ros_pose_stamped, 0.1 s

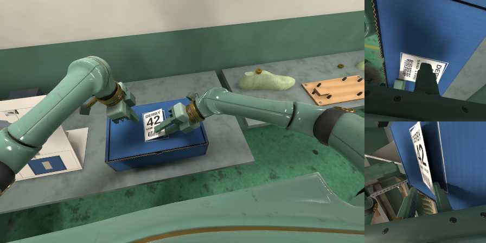R 388 -3 151, 0 83 -56, 0 -56 -83, 32. L 437 80 178, 0 -26 -97, 100 -1 0, 0. Base. Head -12 57. Camera 97 -14 650, 53 -11 -84, -20 -98 0
right_pose: {position: {x: 0.3880, y: -0.0027, z: 0.1506}, orientation: {x: -0.884, y: -0.001, z: -0.002, w: 0.467}}
right_gripper: {position: 0.0320}
left_pose: {position: {x: 0.4373, y: 0.0802, z: 0.1775}, orientation: {x: 0.704, y: 0.698, z: -0.092, w: 0.093}}
left_gripper: {position: 0.0000}
base: {forward: 0.0000, left: 0.0000, turn_left: 0.000}
head: {pan: -0.202, tilt: 1.000}

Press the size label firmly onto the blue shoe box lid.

right_pose: {position: {x: 0.3884, y: -0.0078, z: 0.1502}, orientation: {x: -0.884, y: -0.001, z: -0.002, w: 0.467}}
left_pose: {position: {x: 0.4372, y: 0.0801, z: 0.1776}, orientation: {x: 0.704, y: 0.698, z: -0.092, w: 0.093}}
left_gripper: {position: 0.0013}
head: {pan: -0.205, tilt: 0.998}
